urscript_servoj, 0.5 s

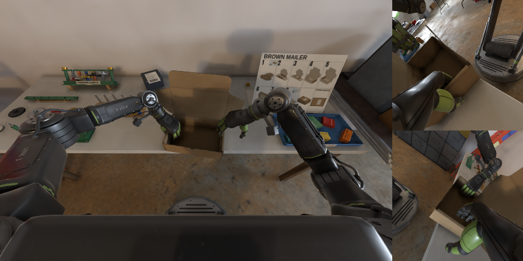R joints 32 38 -27 112 75 -90 -35, 406 -151 818, 0 -4 -100, 16 99 -4, 72, tips 15 4 124, 21 90 126, 4 91 125, -13 90 122, -27 93 108. L joints 69 35 -88 79 -75 68 103, 460 134 721, 4 13 -99, 39 91 13, 4, tips 16 -40 124, 22 -60 122, 4 -58 123, -12 -56 120, -28 -61 109. Torso joints 340. Base. Head 0 55. Camera 93 -1 1298, 57 0 -82, 0 -100 0
servoj([0.5590, 0.6561, -0.4724, 1.9602, 1.3035, -1.5771, -0.6141]) # right
rq_move(65) # right
set_thumb([0.015, 0.004, 0.124]) # right
set_index([0.021, 0.090, 0.126]) # right
set_middle([0.004, 0.091, 0.125]) # right
set_ring([-0.013, 0.090, 0.122]) # right
set_little([-0.027, 0.093, 0.108]) # right
servoj([1.2056, 0.6185, -1.5439, 1.3770, -1.3114, 1.1878, 1.7993]) # left
rq_move(245) # left
set_thumb([0.016, -0.040, 0.124]) # left
set_index([0.022, -0.060, 0.122]) # left
set_middle([0.004, -0.058, 0.123]) # left
set_ring([-0.012, -0.056, 0.120]) # left
set_little([-0.028, -0.061, 0.109]) # left
set_torso([0.340])
set_base([0.000, 0.000, 0.0000])
set_head([0.0015, 0.9601])

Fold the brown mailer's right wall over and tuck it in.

servoj([0.5743, 0.6697, -0.4779, 1.9289, 1.3041, -1.5938, -0.6358]) # right
rq_move(66) # right
set_thumb([0.016, 0.004, 0.125]) # right
set_index([0.020, 0.091, 0.126]) # right
set_middle([0.004, 0.090, 0.125]) # right
servoj([1.1976, 0.6145, -1.5506, 1.3657, -1.3174, 1.1867, 1.7902]) # left
rq_move(255) # left
set_thumb([0.015, -0.067, 0.112]) # left
set_index([0.021, -0.045, 0.117]) # left
set_middle([0.004, -0.059, 0.124]) # left
set_little([-0.028, -0.062, 0.109]) # left
set_head([0.0002, 0.9595])
